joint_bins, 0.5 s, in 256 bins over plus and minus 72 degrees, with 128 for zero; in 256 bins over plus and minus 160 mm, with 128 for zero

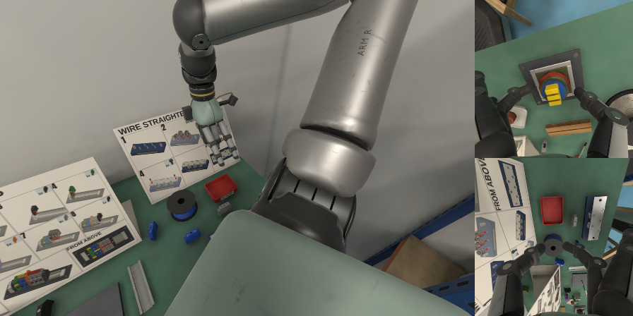R joints 8 135 3 129 -67 41 -18, 353 -400 263, 0 0 -100, -90 44 0, 26, tips 0 -23 145, 23 102 129, 0 21 147, -23 102 129. L joints 108 50 -126 76 -70 18 -22, 579 441 39, -1 -3 -100, 73 68 -3, 66, tips 0 42 141, 23 -102 129, 0 -42 143, -23 -98 133. Torso joints 658. Base. Head -63 43. Camera 92 -73 589, 33 -65 -69, -89 -46 0

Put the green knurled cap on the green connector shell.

128 128 128 128 128 128 128 53 128 128 128 128 128 128 128 128 128 128 128 128 146 127 127 128 111 136 123 133 128 128 128 128 128 128 128 128 128 128 128 128 129 128 128 128 128 128
